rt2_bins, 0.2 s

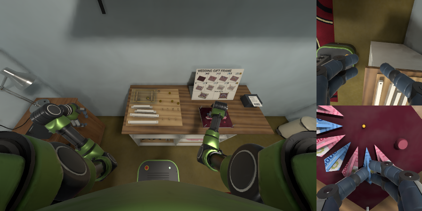R 551 -469 841, 1 0 -100, -74 67 0, 0, tips 0 -9 145, 12 8 146, -12 8 146. L 401 469 1063, 0 0 -100, 100 0 0, 34, tips 0 26 145, 12 -25 146, -12 -25 146. Base. Head 0 57. Camera 125 0 1685, 53 0 -85, 0 -100 0

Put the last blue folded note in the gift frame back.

0 128 128 128 128 128 128 255 128 124 130 128 131 129 128 131 129 128 128 128 128 128 128 185 128 128 128 128 128 128 128 128 128 128 128 128 128 128
